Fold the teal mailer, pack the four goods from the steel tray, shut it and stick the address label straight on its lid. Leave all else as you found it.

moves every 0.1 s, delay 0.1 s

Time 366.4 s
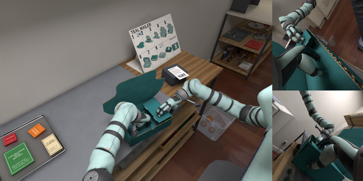C543 R533667383451582470430442457060t512503604i518576605m504576605e633662380 L507677372492599508416497446036t513485604i518437605m504437605e475625289

Rm499498500
R499500500500500499500t500504500i500498500m500499500
R499499500502500496500t501507501i500495501m500498500
R498499500505501492500t501509501m500497500
R498498499506501491500t500508500i500495500e495490511
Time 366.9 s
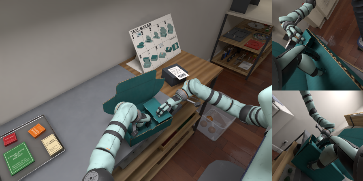C543 R533667384454584472428446456058t513505605i518575605m503576605e633660382 L507677372492599508416497446036t513485604i518437605m504437605e475625289

R498497499506500490500i499495500 Li502493500
R498497499506500490500
R498498499506500490500t500505500
R498498500506500490500t500504500m500498500
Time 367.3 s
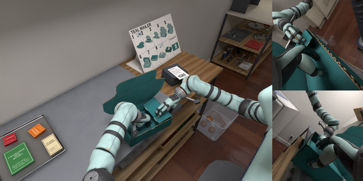C543 R532666384467592480422461452053t513508604i518573605m503575605e631654388 L507677372492599508416497446036t513485604i518436605m504437605e475625289

R498498500505500491500
R499499500504500494500 Li501494501
hold
L501503499
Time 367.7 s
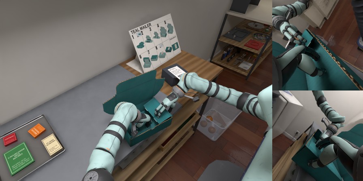C543 R532666384476596486418472449051t513509605i518572606m503574605e629650391 L507677372492599508416497446036t513485604i518436605m504437605e475625289

Rt499502500
R500501500500501499500
R500503500502501496500 L500504498i501494501
R500506501504500492500
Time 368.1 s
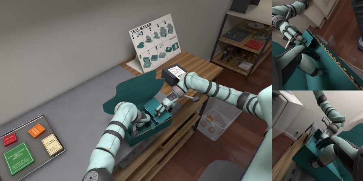C543 R532666384478597487417475450051t512509605i518572606m503574605e629650391 L507677372491599508416497446036t513485604i518436605m504437605e475625289

R500505501504500494500
Rt501506500i500495500m500497500 L500504499
Rm500497500
Ri500495500m500497500
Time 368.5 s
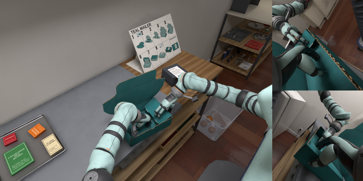C543 R532668384483598491416481449046t512512605i518570606m503572605e627648393 L507677372492599508416497446036t513485604i518436605m504437605e475625289

Rt501505500i499494500m500497500
R500500500500500499500t501505499
R501503499501500497500t500506499m500497500 Li502495501
R502505499503500495500t500507499i500495499
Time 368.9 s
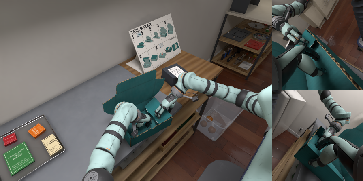C543 R533668384485598491416482449044t512512605i518569606m503570605e627648393 L507677372492599508416497446036t513485604i518436605m504437605e475625289

R501504500503500496500i500495499m500497499
Rt501506499i500495499m500497499 Li501495501
Rt501507500i500494500m500497500
R500499499t501508499
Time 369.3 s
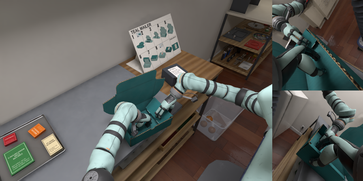C543 R533670385489599494415487448038t512515604i518566605m503567605e627647394 L507677372492599508416497446036t513485604i518437605m504437605e475625289

Rt501509499i500494499m500497500 Li501494501
Rt501509499i500493499m500497500
Rm500497499
Rt500509499
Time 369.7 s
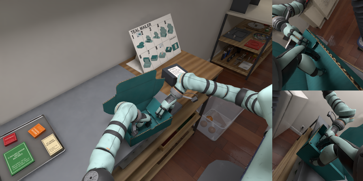C543 R533670385489599494415487448033t513517604i518563605m503564605e627647394 L507677372492599508416497446036t513485604i518437605m504437605e475625289

Rm500498500
L500504498
hold
hold
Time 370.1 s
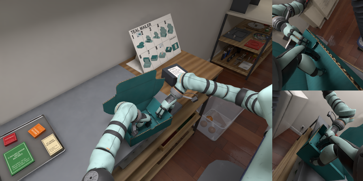C543 R533670385489599494415487448032t512517604i518562605m503563605e627647394 L507677372492599508416497446036t513485604i518437605m504437605e475625289

Rt501507499i500497500
R499501499t500503500i500499500
R500502500501500500500t500501500i500499500
R500504500502500500500i500499500 Li501493501
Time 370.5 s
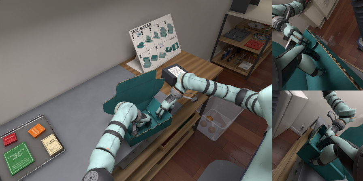C543 R533670385489599494415488448033t512517605i518562605m503562605e627647394 L507677372492599508416497446036t513485604i518437605m504437605e475625289

R500505500503500500500t500501500
R501505500503500501500
R501506500503501501500
Li501494501
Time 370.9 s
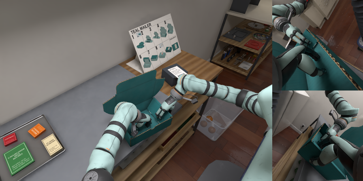C543 R533672385488599499415489448033t512517605i518562605m503562605e628648393 L507677372492599508416497446036t513485604i518436606m504437605e475625289

Ri500499500
hold
L500504499
Rt500502500m500500501
R501502501501500500500t501507499i499496500m500499500
R501503501503500500500t501512498i499493499m500497499
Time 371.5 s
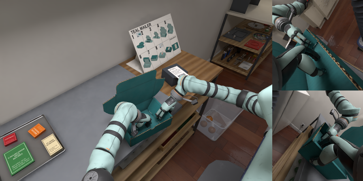C543 R534673385488599500415489448031t512518605i518562605m503562605e628649392 L507677372492599508416497446036t513485604i518436606m504437605e475625289

R501503501504500500500t501514497i499491498m500495498
R501504502504500500500t501512497m500497499
R500504502504500501500t501512497i500493498m500497499
R499503501504501501500t500510498i500494499m500498500
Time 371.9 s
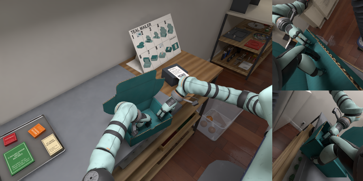C543 R534674386487599505415492448022t513524603i517558604m504559604e629649392 L507677372491599508416497446036t513485604i518437606m504437605e475625289

R499503501503501500500i500493499 Li501493500
hold
R499503502501500500500
Rt499509498m500498500 Li502494500
hold
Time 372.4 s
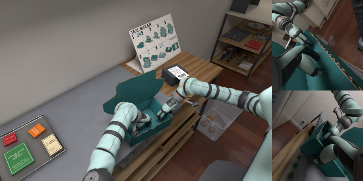C543 R534674386486599508415493448021t514524604i518557605m504558604e629649392 L507677372491599508416497446036t513485604i518436605m504437605e475625289

R499504502501500500500
R499505503503500501500e499507496
R500505504504500501500
R500505504504501501500 L500504499
R500506505504501501500
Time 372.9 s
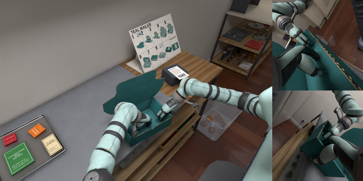C543 R534674387485598512415493448021t514524604i518558605m504558604e629651391 L507677372491599508416497446037t513485604i518435605m504437605e475625289

R500506506504500501500 Li501496501
R500506506503500500500 Li501497501
hold
L500505500i502498501
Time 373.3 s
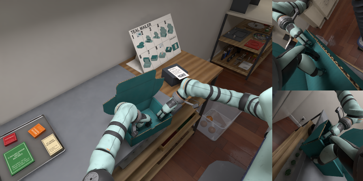C543 R534675387483597516415494447022t513524604i518559605m504559604e630651390 L507677372492599508416497446037t513485604i518435605m504437605e475625289

Rt498508498m500497499
Li502499501
R500505505501501500500
R500506505502501500500 L500505499
R500506506 Li501499501
R500505506502500500500t501509498m500498500
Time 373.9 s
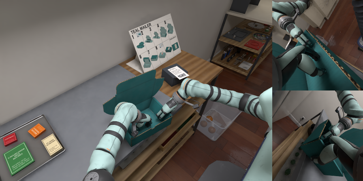C543 R534675388482597517415494448022t513524604i518559605m504559604e630652390 L507677372492599508416497446037t513485604i518435606m504437605e475625289

R500506506
R500506506502501500500 L499505499i502500500
hold
Li502501500
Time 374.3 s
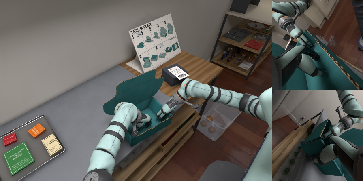C543 R534675388481596519415494448022t514525604i518560605m504560604e630652390 L507677372492599508416497446037t513485604i517435606m504437605e475625289

hold
Li502502500
L500504499
R500504504 Li502503500
R500502503 L499505499
R500500502
R500499502
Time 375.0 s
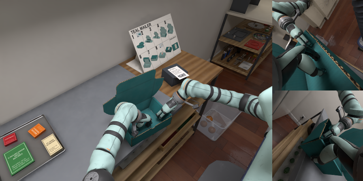C543 R534675389482596519415494448022t514525604i518559605m504560604e630652390 L507677372492599508416497446036t513485604i518436605m504437605e475625289

R500498501 Li501503500
R501496500 L499504498
hold
R502497501t500510497i499490498m500495499
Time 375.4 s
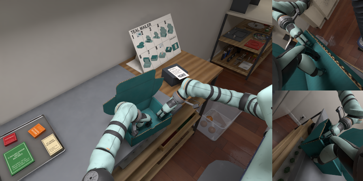C543 R534674389482597519415495448021t514525604i518559605m504559605e631651390 L507677372492599508416497446036t513485604i519436605m504437605e475625289

hold
R502497501 Li500503500
hold
hold
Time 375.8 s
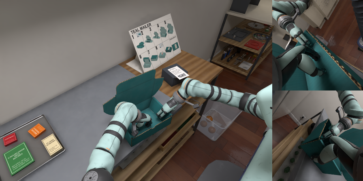C543 R534674389482596519415495448021t514526603i518560606m504560605e631651390 L507677372492599508416497446036t513485604i518436605m504437605e475625289

hold
R501497501499500502500t500511497i499487497m500493498 Li500504500
R501497501498500503500t501515495i499484496m500492498
R501497501498500504500t501516494m500492497
R501497501498500504500t501517494i499484495m500491497 Li500504500
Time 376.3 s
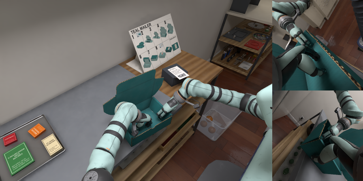C543 R534674389478596517415490448019t514527603i518559606m504559605e632652389 L507677372492599508416497446036t513485604i518436605m504437605e475625289

R501497501498501504500
R500497500498501504500 Li500504500
R500496500499500503500m500492497
R500497499
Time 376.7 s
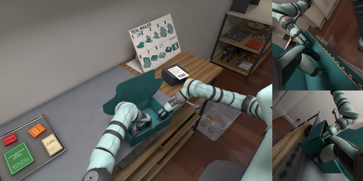C543 R534674389474595514416484448014t513529603i518555605m504556605e634654388 L507677372492599508416497446036t513485604i518437605m504437605e475625289

Rt502516494i500487496m500493498
hold
hold
Rt502517493i499488496m500493497
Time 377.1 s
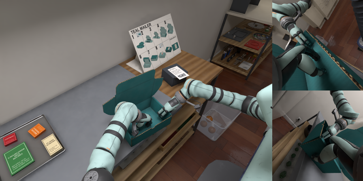C543 R534674389474595514416484448012t514529603i519553605m503555605e634654388 L507677372492599507416497446036t513485604i518437605m504437605e475625289

Li500502500
hold
hold
hold
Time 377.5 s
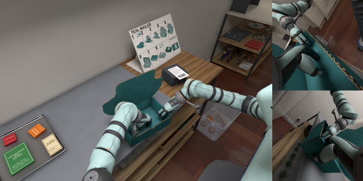C543 R534674389474595514416484448011t514530603i518553605m503554604e634654388 L507677372492599507416497446035t513485604i517438605m504437605e475625289

R500496499 Li501501500
R500495498
Li501500500
Li500500501
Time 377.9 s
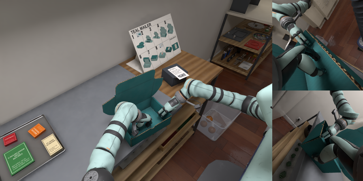C543 R534674389474595514416484448010t514530603i518552604m503553604e634654388 L507677372492599507416497446035t513485604i518438605m504437605e475625289

Li500499501
hold
Li500498501
Rt502520492i499487495m501493497
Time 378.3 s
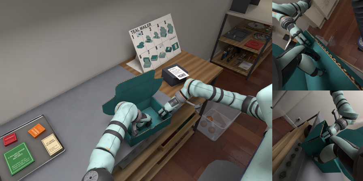C543 R534674389474595514416484448009t514530603i518552604m503553604e634654388 L507677372492599507416497446035t513485604i518438605m504437605e475625289

R501497499499500502500t503524489i499484494m501491497
R501497499498500503500 L499504498i500497501
Rt502523489i499486494m500492497 L499503498
R500496499500500501500i498485494m500492497 Li500495501
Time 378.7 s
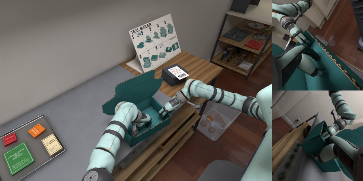C543 R534674389471595512416481449004t514533603i519549604m504551604e635654387 L507677372492599507416497446035t513485604i518439605m504437605e474625289

Rt502524488m500491496 L499504498
Rt503524488
Li501494500
hold
L499503499
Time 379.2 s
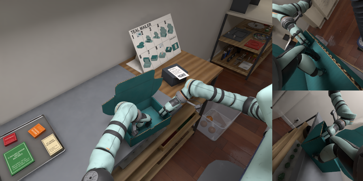C543 R534674389471595513416481449004t514533603i516549604m504550604e635654387 L507677372492599507416497446035t513485604i517438605m504437605e474625289

Li501494501
L500503498i501494501
L500504498i501493501
hold
L500503498
hold
L500504498i500492501
hold
R500498498501500499500 L500503498i500492502
R500498498501500497500
